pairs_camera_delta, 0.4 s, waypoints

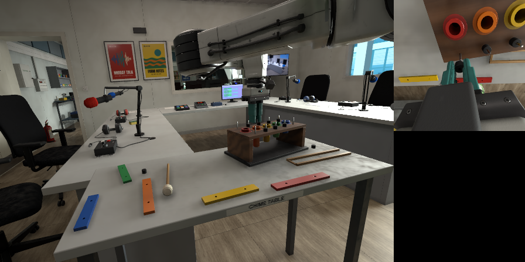R 229 -47 748, 6 97 25, 90 -16 41, 17. Base. Camera 340, -6 -97 -25

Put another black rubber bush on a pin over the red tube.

position x=+2 y=+5 z=+2 rotation rx=+0.3 ry=+0.0 rz=+0.0 grip=-17 | base forward=+0 left=+0 turn_left=+0.0
